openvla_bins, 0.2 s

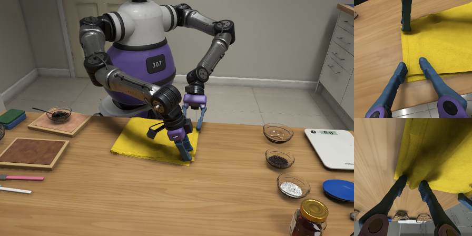R 33 112 930, 31 78 54, 13 -59 79, 30. L 57 30 1063, -12 93 -35, -99 -9 11, 30. Camera 1356, 2 -85 -53

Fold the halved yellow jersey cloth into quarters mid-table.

128 128 128 128 128 127 77 128 128 128 128 128 128 75
